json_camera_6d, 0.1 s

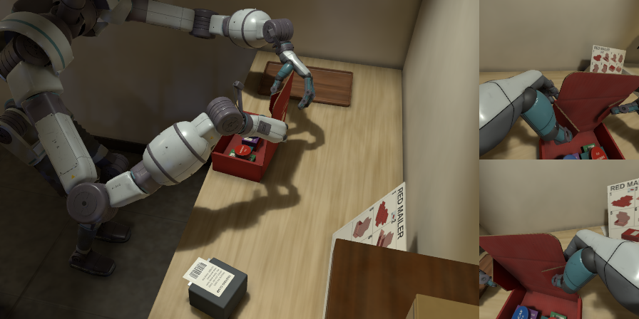R 108 -86 1559, 15 7 99, 93 32 -17, 2, tips 21 35 153, 26 57 153, 8 58 153. L 168 -202 1688, -31 95 1, -93 -31 18, 78, tips 22 -4 153, 30 -102 155, 6 -102 155. Base. Camera 1979, 2 -74 -67
{"right": {"position": [0.108, -0.086, 1.559], "rotation": [0.325, -0.945, 0.020, 0.933, 0.318, -0.170], "gripper": 0.002, "thumb": [0.021, 0.035, 0.153], "index": [0.026, 0.057, 0.153], "middle": [0.008, 0.058, 0.153]}, "left": {"position": [0.168, -0.202, 1.688], "rotation": [-0.175, -0.045, -0.984, -0.933, -0.311, 0.180], "gripper": 0.078, "thumb": [0.022, -0.004, 0.153], "index": [0.030, -0.102, 0.155], "middle": [0.006, -0.102, 0.155]}, "base": [0.000, 0.000, 0.000]}

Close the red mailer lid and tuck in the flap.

{"right": {"position": [0.108, -0.085, 1.560], "rotation": [0.327, -0.945, 0.023, 0.932, 0.318, -0.171], "gripper": 0.000, "thumb": [0.021, 0.056, 0.147], "index": [0.029, 0.044, 0.147], "middle": [0.007, 0.048, 0.146]}, "left": {"position": [0.170, -0.224, 1.702], "rotation": [-0.187, -0.050, -0.981, -0.935, -0.297, 0.194], "gripper": 0.077, "thumb": [0.022, -0.005, 0.154], "index": [0.030, -0.102, 0.155], "middle": [0.006, -0.102, 0.155]}, "base": [0.000, 0.000, 0.000]}
